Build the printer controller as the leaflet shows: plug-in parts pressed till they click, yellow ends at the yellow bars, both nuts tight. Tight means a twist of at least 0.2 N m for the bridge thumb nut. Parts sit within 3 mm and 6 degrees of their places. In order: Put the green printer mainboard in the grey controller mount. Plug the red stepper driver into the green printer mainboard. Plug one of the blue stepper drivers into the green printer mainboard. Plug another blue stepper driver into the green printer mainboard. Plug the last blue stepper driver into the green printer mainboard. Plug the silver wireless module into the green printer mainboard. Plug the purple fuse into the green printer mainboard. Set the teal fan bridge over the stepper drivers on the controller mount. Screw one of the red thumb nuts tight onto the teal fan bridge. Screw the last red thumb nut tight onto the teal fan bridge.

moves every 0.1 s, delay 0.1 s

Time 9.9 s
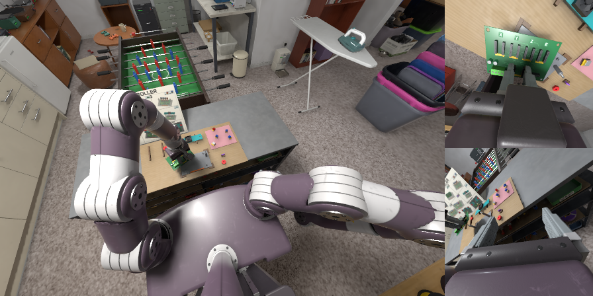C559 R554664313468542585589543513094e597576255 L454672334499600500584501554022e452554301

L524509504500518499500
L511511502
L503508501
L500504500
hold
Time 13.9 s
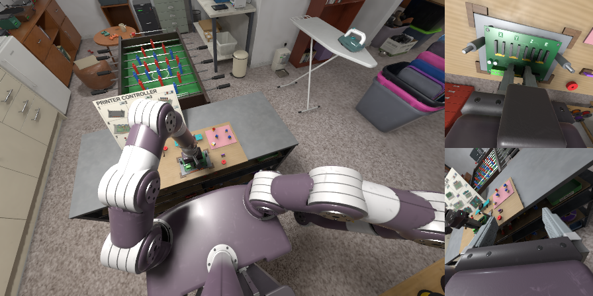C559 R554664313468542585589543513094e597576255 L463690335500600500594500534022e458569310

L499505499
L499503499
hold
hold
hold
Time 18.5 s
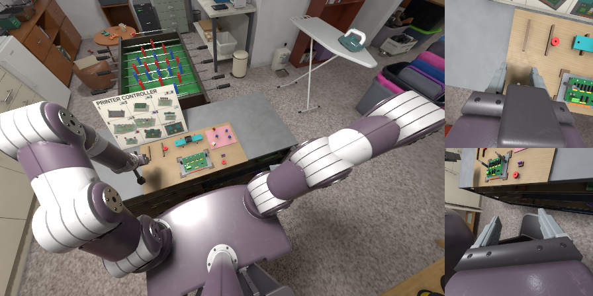C559 R552662313429569516560548564078e587554297 L398669329477587543593508536049e421552288

R501499539493467484500
R494498548496469483497
R485498553499472484500 L499500499500500500500
R479499553502476485500
R472499551504480486500
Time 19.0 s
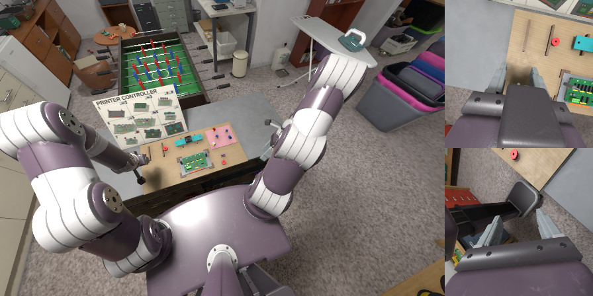C559 R550661336457586472529542586071e563550322 L398669329476587542593508536049e421552288

R466499549505482488495
R461499546506484490500
R457499542507487491500
R453500538508489492500
R450500535508490492495
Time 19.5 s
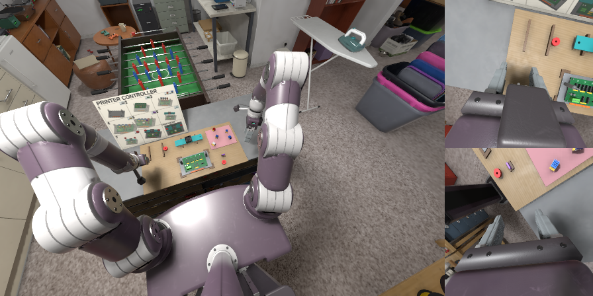C559 R531661362487595472508529595066e539553333 L399669329476587542593508536049e421552287

R448502530508492494500
R446505527509494495497
R445509525509496496500
R446515525509500497496
R457522530510510499500
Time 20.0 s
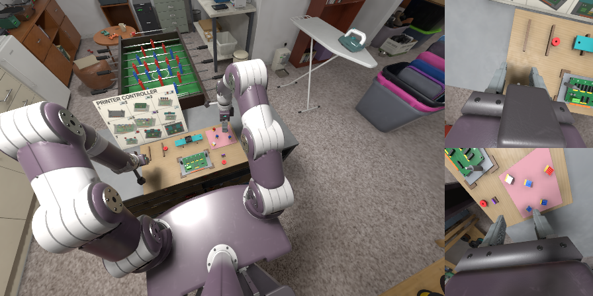C559 R502664379502599486498514599054e518561337 L399669329476587542593508536049e422552288

R469528536510520500495
R480530537508525502500
R487529533506525503494
R494523522504520502500
R498516511502513501500
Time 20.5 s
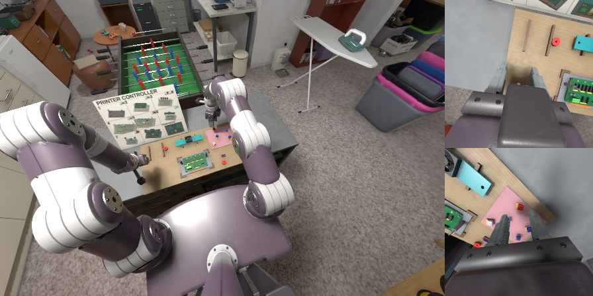C560 R487679398501600499537501593043e507582345 L399669328476587542593508536049e422552287

R501509504501507501500
R502504501
hold
hold
hold
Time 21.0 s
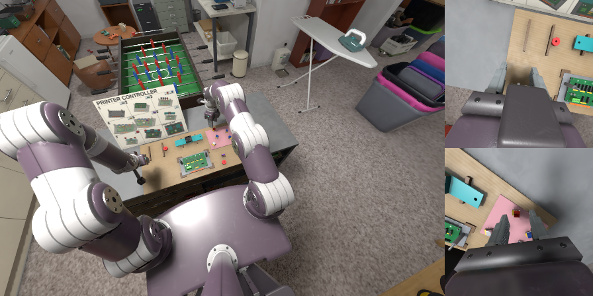C560 R487682400500600500542500591043e508585346 L399669329477587542593508536049e422552287

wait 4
R501499498
hold
R501498498
hold
R501499499
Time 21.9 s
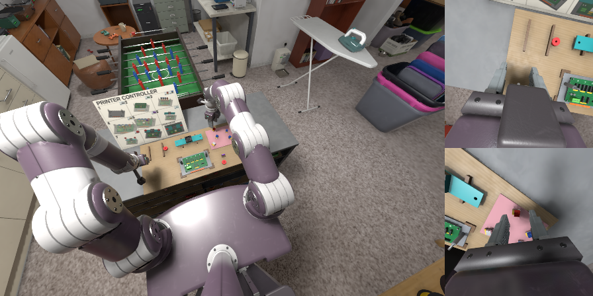C560 R488682399500600500542500591043e508584346 L399669329477587543593508536049e422552287

R501500499500501500495
R501502498500504500500
R502505496500508500491
R503509494500513500500
R504512494500516500496
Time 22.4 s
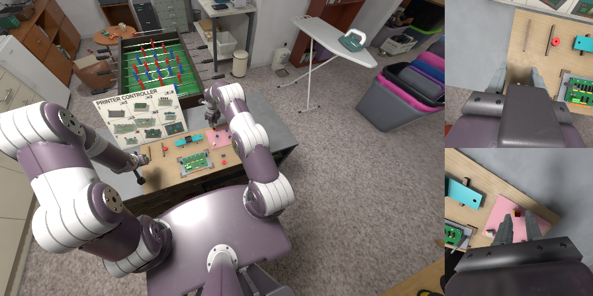C560 R488684398500600500553500585029e508585346 L399669329477587543593508536049e422552287

R503515494500514500500
R502516496501510500500
R502512497
R501508499500501501500
hold
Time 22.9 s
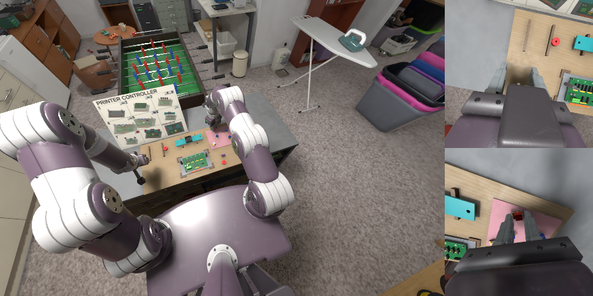C560 R489691396500600500565500576025e507588347 L399669329477587542593508536049e422552287

R501501499500500500500
hold
R500499498500500500475
hold
hold
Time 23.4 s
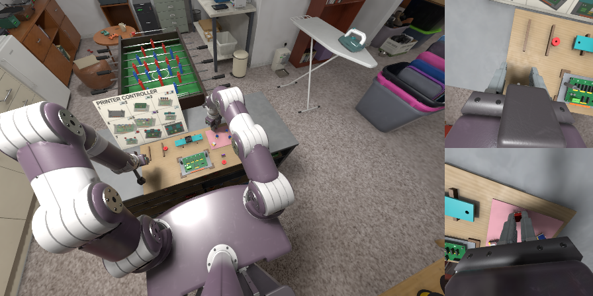C560 R489692397500600500565500576014e508589347 L399669329477587543593508536049e422552287

hold
R501498500
R501495499
R501491499
R500487499
R500487499
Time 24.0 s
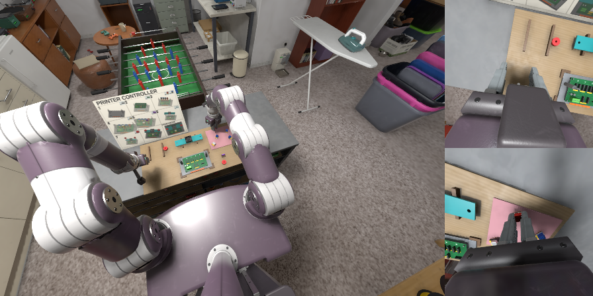C560 R489690397500600500565500576014e508588347 L399669329477587542593508536049e422552287

R500490499
R501493499
hold
hold
hold
R498492495500494500500
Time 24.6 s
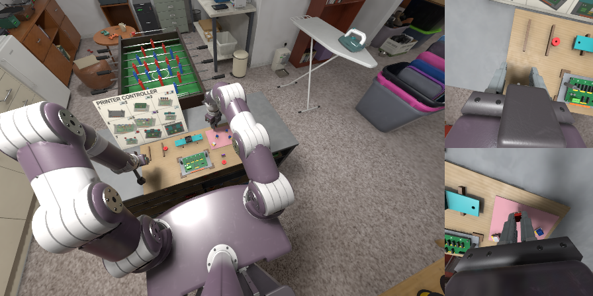C560 R489686397500600500565500576014e508585346 L399669329477587542593508536049e422552287

R496485489501486500500
R492482477501479500500
R487482466500474500500
R484484458499472499500
R483488454499471499500
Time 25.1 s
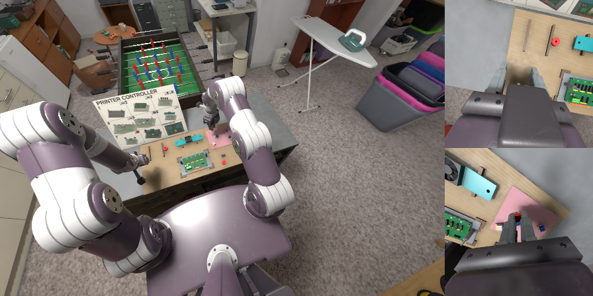C560 R485679388500600501541499591014e506574341 L399669328477587542593508536049e422552287

R482491452499471500500
R481494451499471500500
R481499451499472500500
R482504452499474500500
R484511458499481500500
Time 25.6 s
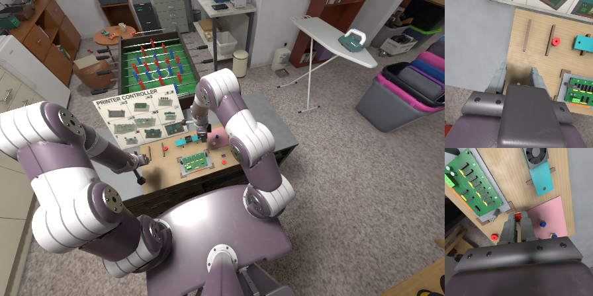C559 R475676363500600501487499599014e498562328 L399669329477587542593508536049e422552288

R488518466499487500500
R493520479499493500500
R497516492
R500509497
R501504498
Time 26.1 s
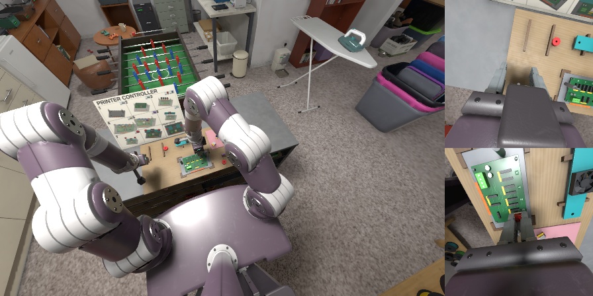C559 R470684349501600500467500594014e491565324 L399669329477587542593508536049e422552288

hold
hold
hold
hold
hold
hold
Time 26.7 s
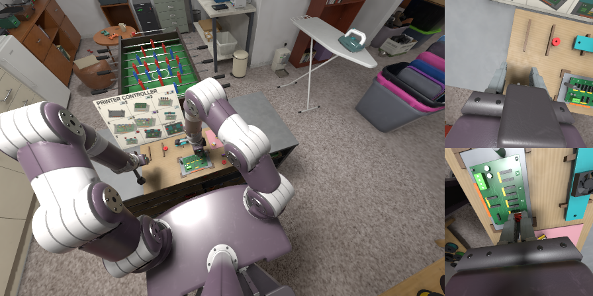C559 R470685348500600500467500594014e491566324 L399669329477587543593508536049e422552288

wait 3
R504501498
R507503496
R505502497
R502501499
R501502499
R501503499
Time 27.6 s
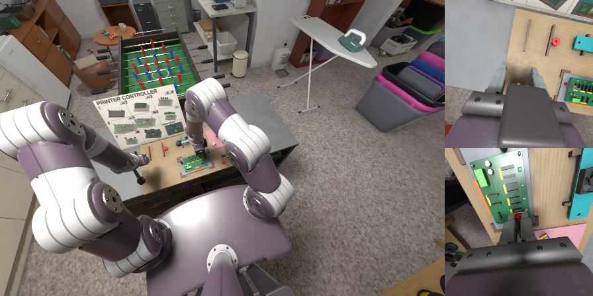C559 R471686347500600500467500594014e491566325 L399669329477587543593508536049e422552288

R501504500
R501504500
R501506499
R501506499
R501506499
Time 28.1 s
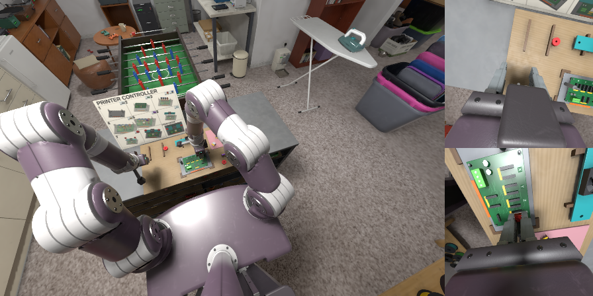C559 R471689347500600500467500594014e490568325 L399669329477587543593508536049e422552288

hold
hold
R501502499
R501498499
R501497499
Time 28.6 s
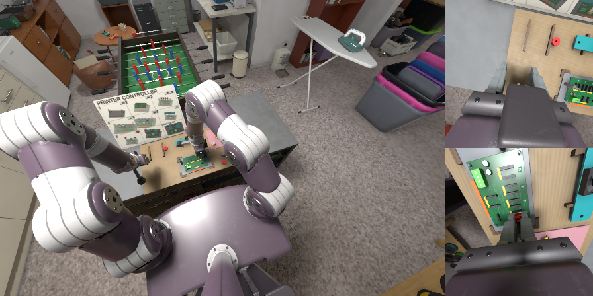C559 R471689348500600500467500594014e490568326 L399669329477587543593508536049e421552288

hold
hold
hold
hold
hold
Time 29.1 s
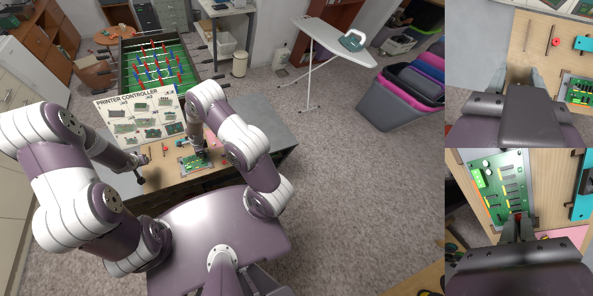C559 R471688347500600500467500594014e490568325 L399669329477587543593508536049e422552288

R501500499
R501502499
hold
R501500499500499500514
R501500499500499500508
hold
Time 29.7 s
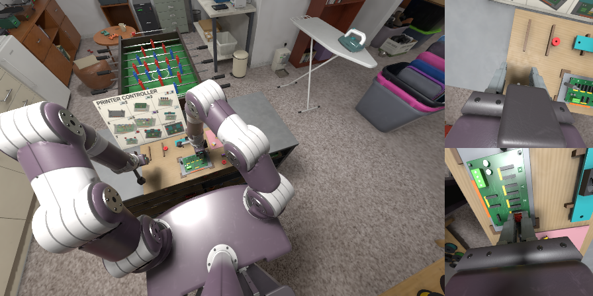C559 R471689347500600500466500594028e490568325 L399669329477587543593508536049e422552288

R501499500
hold
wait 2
R501491499
R502483500500500500507
R509476505501496500500
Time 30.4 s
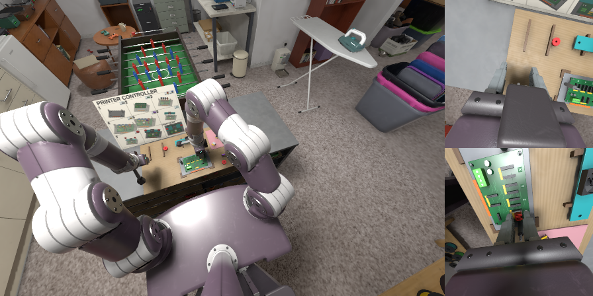C559 R471686347500600500466500594022e491567325 L399669329477587542593508536049e422552288

R517473512501492500508
R527477520500489500500
R535485526500488500504
R539492529500488499500
R540496530500488499504
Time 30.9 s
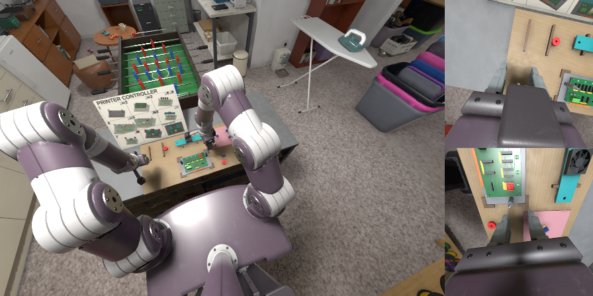C559 R484676357499600500450499587038e501559326 L399669329477587543593508536049e422552288

R540500529500488499500
R540503529500489499500
R540506529501490499500
R539509528501491499500
R535512525501492499500
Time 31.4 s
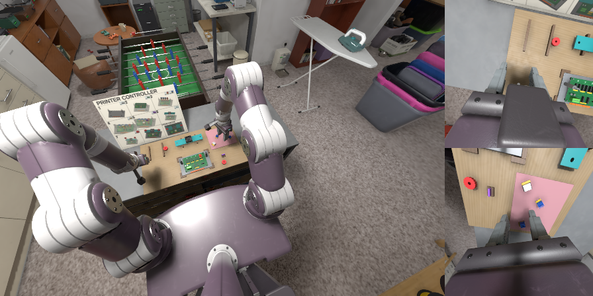C559 R504677373499600500433500575042e515561335 L399669329477587543593508536049e422552288

R529515521501494499500
R518515514
R509512506
R503508501
R501503500
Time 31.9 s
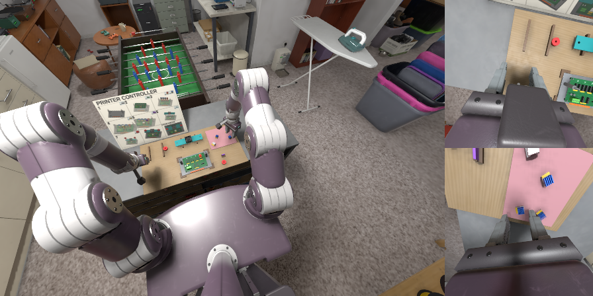C560 R515685380500600500428500570042e522569342 L399669329477587543593508536049e421552287

hold
hold
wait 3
R498504499500500500486
R496510499500501500483
R496513500
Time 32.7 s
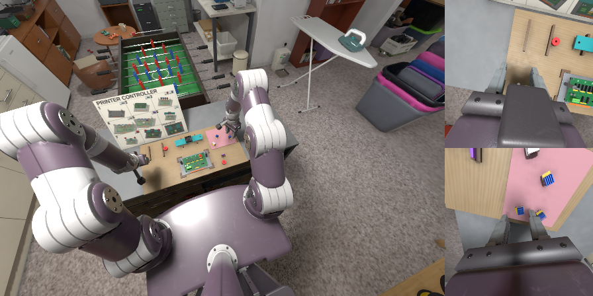C559 R514686381500600500429500570026e521572343 L399669329477587543593508536049e422552288

R498512500
R499509499
R500506499
R501503499
hold
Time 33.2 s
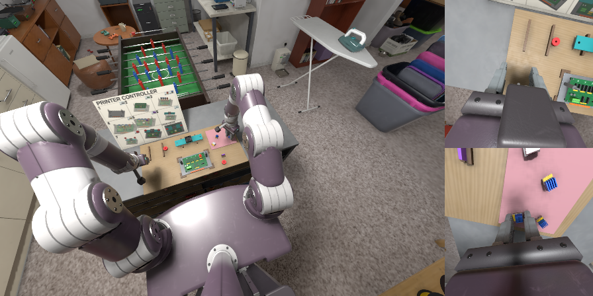C560 R513692381500600500429500570025e520575345 L399669329477587542593508536049e422552287

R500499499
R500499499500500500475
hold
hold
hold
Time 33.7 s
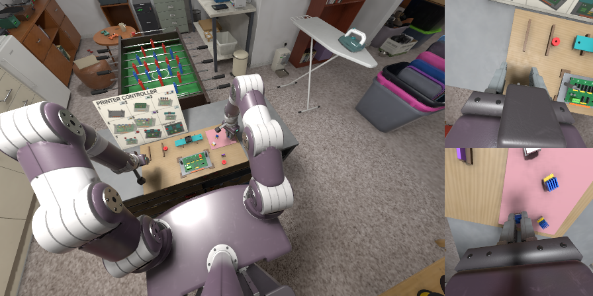C559 R514692381500600500429500570014e521575345 L399669329477587542593508536049e422552287

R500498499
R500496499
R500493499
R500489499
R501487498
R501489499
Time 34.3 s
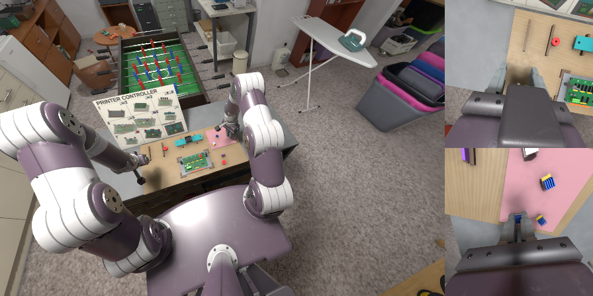C559 R513689381500600500429500570014e521573344 L399669329477587542593508536049e422552287

R500492499
R500495500
hold
hold
hold
R494495494500503501500
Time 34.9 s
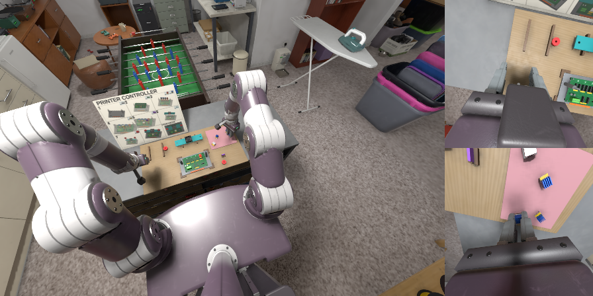C559 R514686381500600500429500570014e521571343 L399669329477587542593508536049e422552287

R486491489500506501500
R475490482500508500500
R464492476500510500500
R458494471500510500500
R456495469499510501500 L500499499
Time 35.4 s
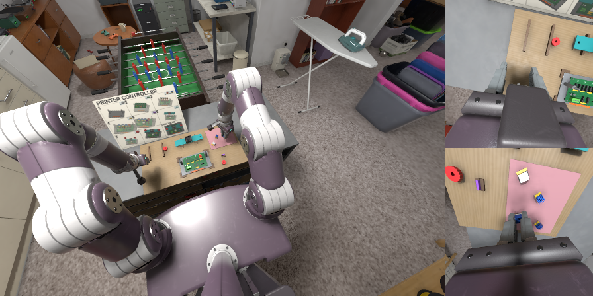C559 R503683374500600500438500578014e514567338 L399669329476587542593508536049e421552287

R455497469499510501500
R455499469499509501500
R455499469499508501500
R455499468500509501500
R455500469500509501500
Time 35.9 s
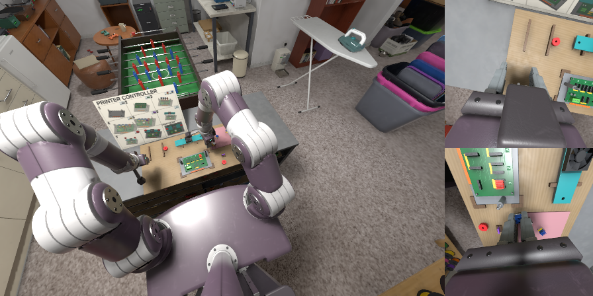C559 R477681357501600500454500589014e495564326 L399669329476587542593508536049e422552288

R455501469499508501500
R458503471499506501500
R463505474500505501500
R474507482
R486509489
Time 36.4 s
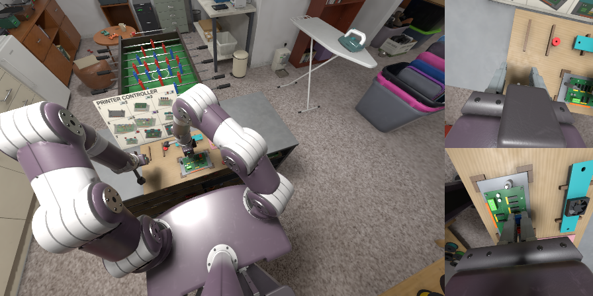C559 R456683343501600500465500594014e485567318 L399669329477587542593508536049e422552288

R495506495
R499503498
hold
hold
hold
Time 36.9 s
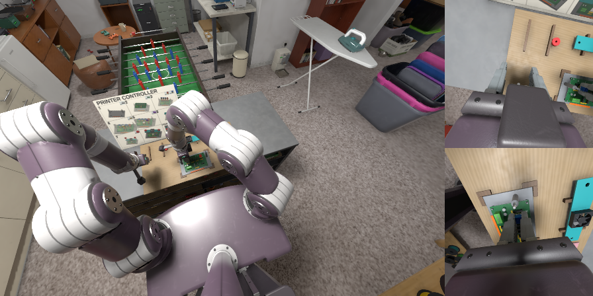C559 R452686340500600500466500594014e481570317 L399669329477587543593508536049e422552288

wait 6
R501500500500501500500
R501501500
R501502500
R501503500500500501500
R501504499
R501504499
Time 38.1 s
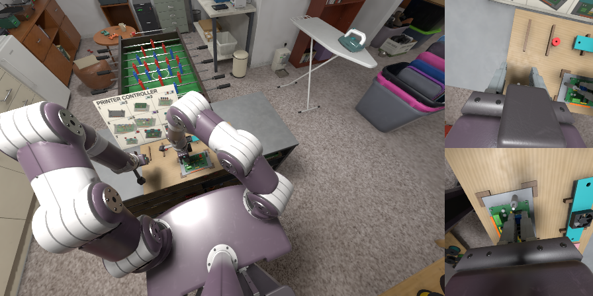C559 R452687341500600500466500594014e481571318 L399669329477587543593508536049e422552288

R501506499
R501507499
R501505499
R501505499
hold
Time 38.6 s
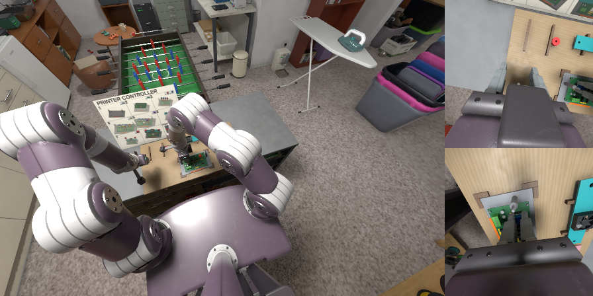C559 R452689341500600500466500594014e480573318 L399669329477587543593508536049e421552288

hold
R501501499
R501498499
R501497499
hold
hold
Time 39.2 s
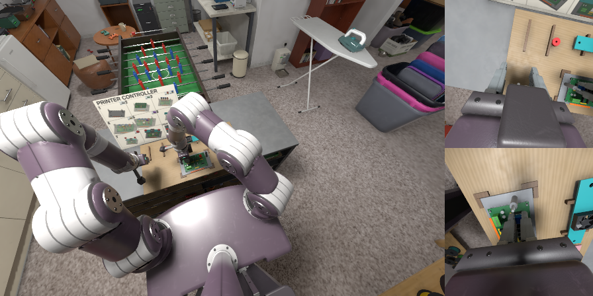C559 R452688341500600500466500594014e481572317 L399669329477587542593508536049e422552287

hold
hold
R501500499
R501502499
hold
R501500499500500500514
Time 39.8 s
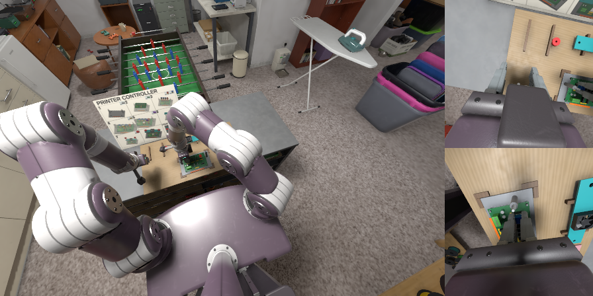C559 R452689341500600500466500594014e481572318 L399669329477587543593508536049e422552288

R501500499500500501508
R501500500500500501500
R501499500
hold
hold
R501490500
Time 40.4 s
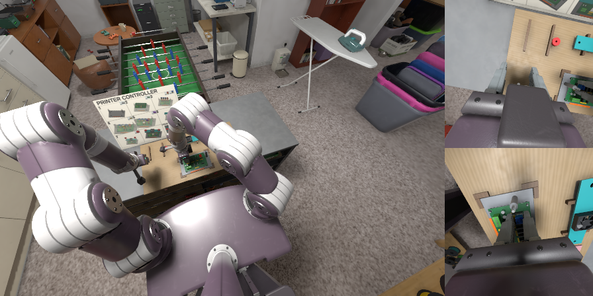C559 R452689341500600500467500594022e481573318 L399669329477587543593508536049e422552288

R504482502500502500508
R515482512500507500500
R528487524500512500508
R536491532500513500500
R539494535500512500503
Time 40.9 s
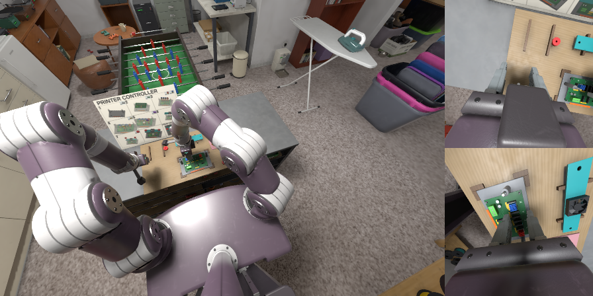C559 R460682348500600500478500598034e489566322 L399669329477587543593508536049e422552288

R540496535500512500500
R541497535500511499503
R541498535500511499500
R541499536501511499500
R540500536501510499500
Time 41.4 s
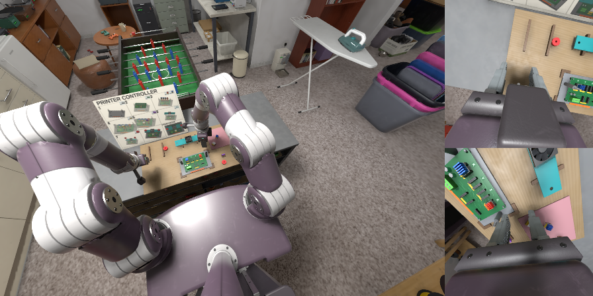C559 R481680367499600499500501600040e503567333 L399669329477587543593508536049e422552288

R540500535501509499500
R540501535501509500500
R540502535501509500505
R537503532500508499500
R533505529500506499500
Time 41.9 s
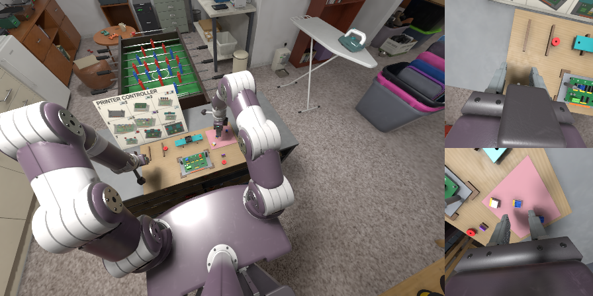C559 R500681384499600500516501599040e514571341 L399669329477587543593508536049e422552287

R523507520501503499497
R513508510
R506506504
R502502502501500500500
hold
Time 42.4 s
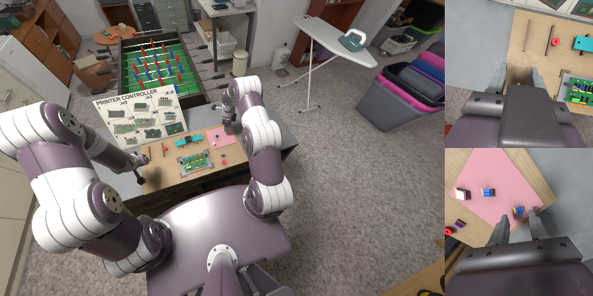C560 R510685393500600499521501598042e520578346 L399669329477587543593508536049e422552287

hold
hold
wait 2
R499504499500500500486
R497510499500500500483
R497512499
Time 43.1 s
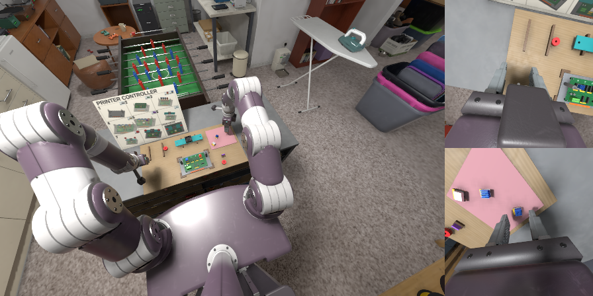C559 R510687394500600500521500598042e520579347 L399669329477587543593508536049e422552287

R499512499
R500509499
R500506499
R500503499
hold
